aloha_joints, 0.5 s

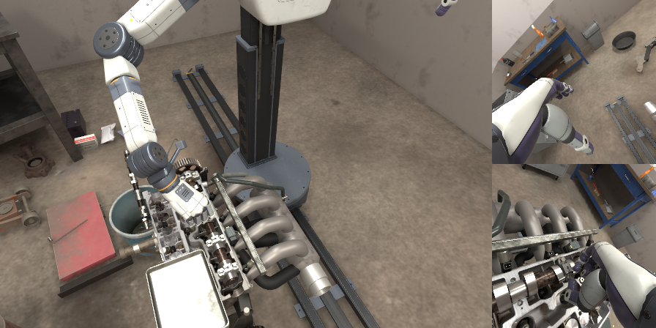R joints -4 62 -18 78 101 -40 -62, 435 -480 742, 0 0 -100, 81 59 0, 7, tips 17 31 106, 18 63 108, 7 43 74, -10 40 66, -22 39 59. L joints 88 3 -49 77 40 -110 50, 625 -13 1258, 0 0 -100, -100 0 0, 96, tips 15 12 123, 21 -106 124, 4 -106 125, -13 -107 122, -28 -104 102. Torso joints 751. Base. Camera 920 -562 1474, -61 29 -74, 44 90 -1
[1.540, 0.053, -0.851, 1.343, 0.702, -1.913, 0.869, 1.00, 0.015, 0.012, 0.123, 0.021, -0.106, 0.124, 0.004, -0.106, 0.125, -0.013, -0.107, 0.122, -0.028, -0.104, 0.102, -0.072, 1.082, -0.322, 1.360, 1.757, -0.690, -1.081, 0.07, 0.017, 0.031, 0.106, 0.018, 0.063, 0.108, 0.007, 0.043, 0.074, -0.010, 0.040, 0.066, -0.022, 0.039, 0.059, 0.751, 0.000, 0.000, 0.000]

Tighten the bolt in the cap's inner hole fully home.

[1.540, 0.053, -0.850, 1.345, 0.702, -1.914, 0.870, 1.00, 0.015, 0.012, 0.123, 0.021, -0.106, 0.124, 0.004, -0.106, 0.125, -0.013, -0.107, 0.122, -0.028, -0.104, 0.102, 0.408, 0.903, -0.508, 0.916, 1.685, -1.459, -2.027, 0.07, 0.017, 0.031, 0.106, 0.019, 0.063, 0.108, 0.007, 0.043, 0.074, -0.010, 0.040, 0.066, -0.021, 0.039, 0.059, 0.751, 0.000, 0.000, 0.000]
